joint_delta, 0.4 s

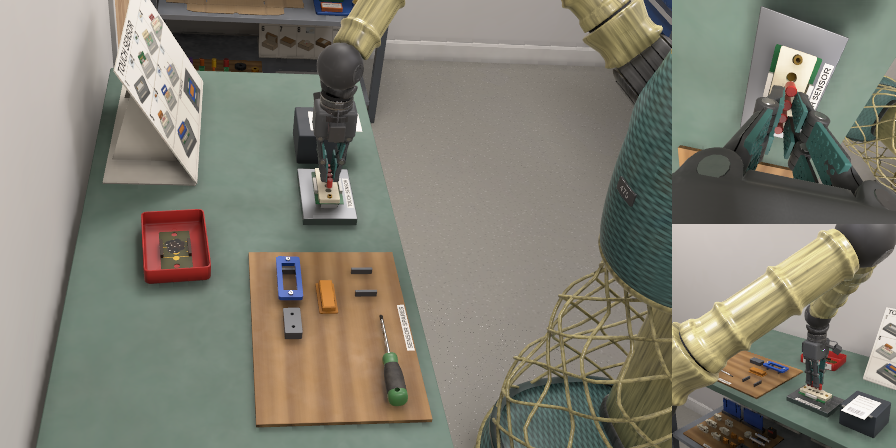R joints 134 35 29 110 -60 -53 -41, 703 -250 88, 0 1 -100, -100 8 0, 11. Torso joints 626. Base. Camera 1035 1084 1066, -20 -75 -63, -98 18 10

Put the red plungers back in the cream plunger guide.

R498502493501494503498489 B500500500
